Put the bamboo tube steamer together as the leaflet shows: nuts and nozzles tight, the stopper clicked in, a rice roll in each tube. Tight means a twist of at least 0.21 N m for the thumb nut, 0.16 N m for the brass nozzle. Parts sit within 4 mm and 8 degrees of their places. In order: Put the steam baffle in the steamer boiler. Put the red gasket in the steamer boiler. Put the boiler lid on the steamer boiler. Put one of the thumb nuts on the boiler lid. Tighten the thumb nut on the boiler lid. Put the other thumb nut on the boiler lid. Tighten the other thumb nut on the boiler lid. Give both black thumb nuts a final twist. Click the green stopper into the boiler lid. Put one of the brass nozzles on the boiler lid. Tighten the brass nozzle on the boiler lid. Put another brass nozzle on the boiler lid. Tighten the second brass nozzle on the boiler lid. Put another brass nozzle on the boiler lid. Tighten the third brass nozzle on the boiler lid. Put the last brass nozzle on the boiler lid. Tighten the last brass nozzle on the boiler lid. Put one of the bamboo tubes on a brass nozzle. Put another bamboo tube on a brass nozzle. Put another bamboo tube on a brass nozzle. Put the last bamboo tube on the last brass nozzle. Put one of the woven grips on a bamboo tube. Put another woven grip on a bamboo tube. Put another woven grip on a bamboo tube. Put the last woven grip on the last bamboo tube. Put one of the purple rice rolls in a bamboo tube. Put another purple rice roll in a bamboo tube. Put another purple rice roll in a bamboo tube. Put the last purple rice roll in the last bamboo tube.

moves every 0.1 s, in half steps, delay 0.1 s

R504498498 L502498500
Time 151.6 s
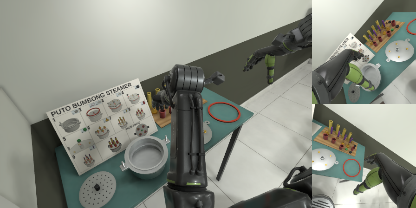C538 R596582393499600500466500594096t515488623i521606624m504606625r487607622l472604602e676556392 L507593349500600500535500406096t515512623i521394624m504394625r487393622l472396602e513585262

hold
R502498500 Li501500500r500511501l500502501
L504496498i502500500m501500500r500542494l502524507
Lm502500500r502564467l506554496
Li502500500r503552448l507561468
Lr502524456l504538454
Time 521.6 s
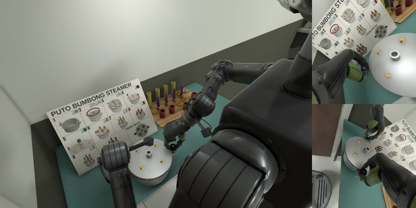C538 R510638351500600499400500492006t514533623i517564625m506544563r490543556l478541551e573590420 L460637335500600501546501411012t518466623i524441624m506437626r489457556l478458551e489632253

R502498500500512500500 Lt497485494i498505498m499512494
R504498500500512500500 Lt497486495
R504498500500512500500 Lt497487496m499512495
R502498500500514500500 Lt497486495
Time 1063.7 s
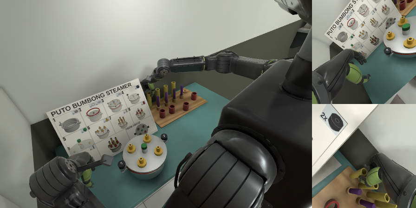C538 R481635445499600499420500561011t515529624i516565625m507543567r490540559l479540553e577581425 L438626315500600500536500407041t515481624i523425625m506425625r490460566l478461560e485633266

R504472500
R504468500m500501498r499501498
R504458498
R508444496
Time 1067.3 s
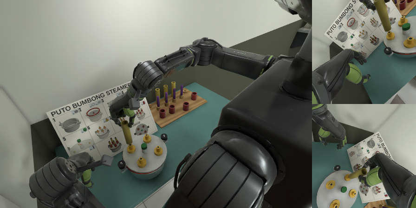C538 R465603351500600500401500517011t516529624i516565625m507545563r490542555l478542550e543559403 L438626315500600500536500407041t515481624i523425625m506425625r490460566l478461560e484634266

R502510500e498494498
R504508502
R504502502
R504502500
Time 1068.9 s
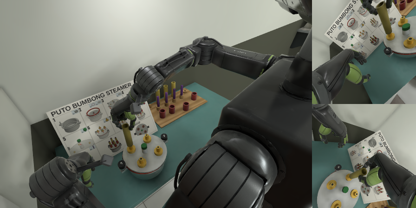C538 R465607351499600500401499517011t516529624i516565625m507545563r490542555l478542550e543558404 L438625315500600500536500407041t515481624i523425625m506425625r490460566l478461560e485633266

R504498500
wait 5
R504498500
R504500498
R504502500
R504504500
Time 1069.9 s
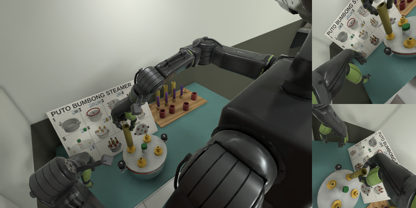C538 R466607351499600500401499517011t516529624i516565625m507545563r490542555l478542550e543559404 L438626315500600500536500407041t515481624i523425625m506425625r490460566l478461560e485633266

R504504500
R504504500
R504506500
R504506500
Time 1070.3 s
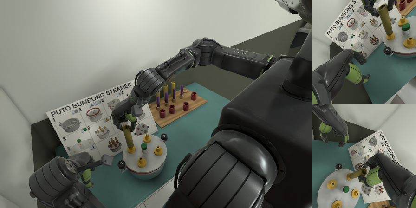C538 R466609351499600500401499517011t516529624i516565625m507545563r490542555l478542550e543560404 L438626315500600500536500407041t515481624i523425625m506425625r490460566l478461560e485633266

R502506500
R502506500
R502508500
R502508500
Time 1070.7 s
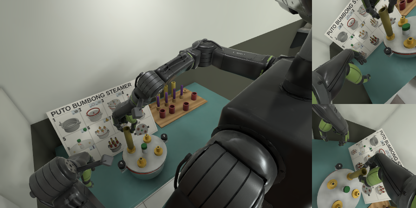C538 R466611351499600500401499517011t516529624i516565625m507545563r490542555l478542550e543561404 L438626315500600500536500407041t515481624i523425625m506425625r490460566l478461560e485633266

R502506500
R504504500
R504502500
R504502500
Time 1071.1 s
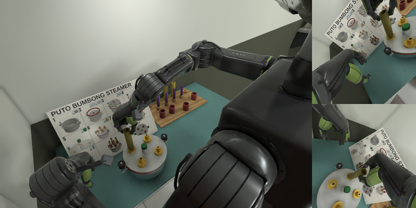C538 R466612351499600500401499517011t516529624i516565625m507545563r490542555l478542550e543562404 L438626315500600500536500407041t515481624i523425625m506425625r490460566l478461560e485633266

hold
R502500500
R502500500
hold
R504500500
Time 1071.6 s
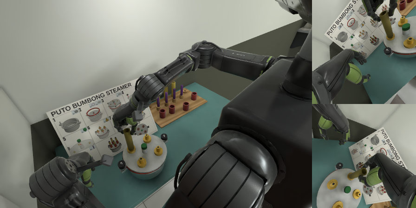C538 R466613351499600500401499517011t516529624i516565625m507545563r490542555l478542550e543562404 L438625315500600500536500407041t515481624i523425625m506425625r490460566l478461560e485633266

hold
R504500500
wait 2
Rt500505499i500495499
Rt500499500i500499500
Rt500498500i500502500
Rt500496500i500504500
Rt500491500i500509500m500499503r500499502l500499501
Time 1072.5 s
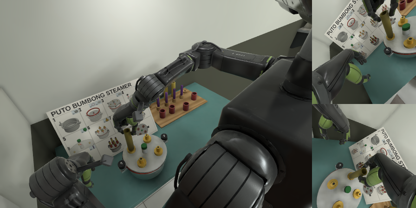C538 R466613351499600500401499517014t516527624i515567625m507545563r490542555l478542550e543562404 L438626315500600500536500407041t515481624i523425625m506425625r490460566l478461560e485633266

Rm500499506r500499503l501498505
Rr500498507l500498504
Rm500500506l501498506
Rm500500505
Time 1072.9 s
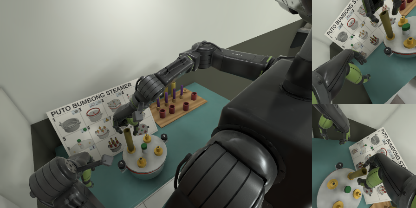C538 R466613351499600500401499517026t516519624i515575625m507544568r490541560l478540555e543563404 L438625315500600500536500407041t515481624i523425625m506425625r490460566l478461560e485633266

Rm500499505r500500502l501499504
Rr500500502
Rr500500502
Rr500500502
R502496500
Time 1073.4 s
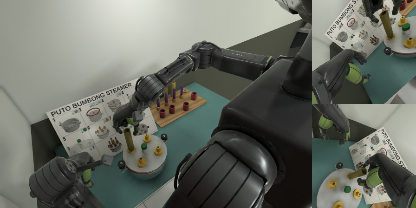C538 R466613351499600500401499517026t516519624i515575625m507543574r490540565l479539559e543562404 L438626315500600500536500407041t515481624i523425625m506425625r490460566l478461560e485633266

R502490500r500500501
R504482500
R504476500
R504472500
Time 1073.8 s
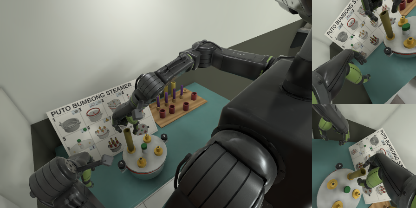C538 R466611351499600500401499517026t516519624i515575625m507543574r490540566l479539559e543562404 L438626315500600500536500407041t515481624i523425625m506425625r490460566l478461560e485633266

R504470502
R508470510
R513474519500502500500e513482511
R524482535500506500500
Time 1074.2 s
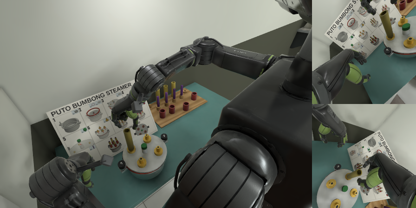C538 R467605353499600500401499517026t516519624i515575625m507543574r490540566l479539559e544559405 L438626315500600500536500407041t515481624i523425625m506425625r490460566l478461560e485633266

R539488554500512500500
R545496568498516500500
R548504574498516500500
R548508574500514500500e556502541
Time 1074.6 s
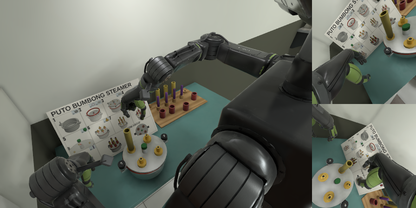C538 R474604365499600499404499526026t516519624i515575625m507543574r490540566l479539559e552557412 L438625315500600500536500407041t515481624i523425625m506425625r490460566l478461560e484634266

R545510570500514498500
R545508570500514498500
R547506572500516500500
R548506574500516500500
